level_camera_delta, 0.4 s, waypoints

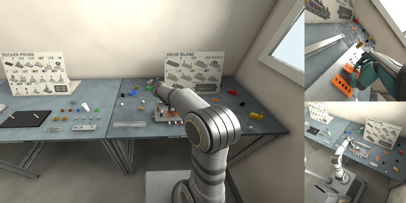R 136 509 431, 0 100 0, 100 0 5, 8, tips 14 24 91, 15 52 91, 5 38 54. Base. Camera 551, 0 69 72, 100 0 0

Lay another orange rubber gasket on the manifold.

R500511500500500500492t501504498i501497499m500500500
